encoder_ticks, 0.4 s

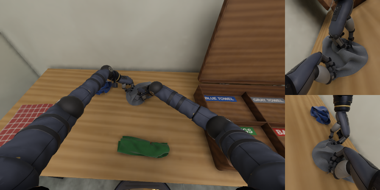R joints 47 15 -62 76 34 -55 21, 611 2 14, 2 1 -100, 84 53 2, 0, tips 16 40 122, 23 55 124, 6 55 122, -10 43 56, -22 41 51. L joints 61 10 -51 31 83 -60 -66, 686 99 14, 1 -2 -100, -38 92 -2, 1, tips 16 -39 122, 23 -55 124, 7 -56 124, -10 -43 56, -22 -42 52. Torso joints 724. Base. Head 0 50. Camera 127 0 631, 64 0 -77, 0 -100 0
2586,2221,1345,2912,2433,1421,2289,0,16,40,122,23,55,124,6,55,122,-10,43,56,-22,41,51,2737,2160,1466,2396,2992,1366,1299,1,16,-39,122,23,-55,124,7,-56,124,-10,-43,56,-22,-42,52,724,0,0,2048,2048,2617

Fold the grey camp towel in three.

2588,2218,1345,2905,2434,1423,2287,0,16,45,120,23,50,123,6,51,123,-11,43,56,-21,41,51,2741,2152,1467,2381,2993,1367,1292,0,16,-45,120,23,-50,123,6,-51,123,-10,-43,56,-22,-42,51,723,0,0,2048,2048,2619
